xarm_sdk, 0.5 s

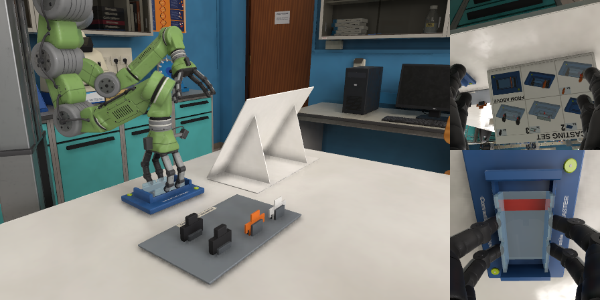R 298 -388 947, 0 1 -100, 51 -86 0, 52, tips 18 -34 146, 18 34 146, -18 34 146, -18 -34 146. L 484 18 1129, 24 -48 -85, 93 35 6, 126, tips 18 74 147, 18 -74 147, -18 -74 147, -18 74 147. Base. Camera 179 -1302 1297, 30 91 -28, 95 -31 0
right.set_servo_cartesian([297.6, -388.2, 946.5, -179.7, -0.4, 30.6])
right.set_gripper_position(351)
right.move_thumb(18.4, -33.8, 146.1)
right.move_index(18.4, 34.2, 146.2)
right.move_middle(-18.4, 33.9, 146.0)
right.move_ring(-18.4, -34.2, 146.1)
left.set_servo_cartesian([483.9, 18.2, 1128.6, 175.6, 32.0, 108.3])
left.set_gripper_position(850)
left.move_thumb(18.4, 74.0, 146.6)
left.move_index(18.4, -74.1, 146.5)
left.move_middle(-18.4, -74.1, 146.5)
left.move_ring(-18.4, 74.1, 146.5)
base.move(0.0, 0.0, 0.0)

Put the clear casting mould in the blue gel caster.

right.set_servo_cartesian([296.7, -388.0, 944.9, -179.7, -0.4, 30.6])
right.set_gripper_position(429)
right.move_thumb(18.4, -41.5, 146.2)
right.move_index(18.4, 41.6, 146.3)
right.move_middle(-18.4, 41.7, 146.2)
right.move_ring(-18.4, -41.4, 146.2)
left.set_servo_cartesian([483.9, 17.8, 1128.6, 175.6, 32.0, 108.3])
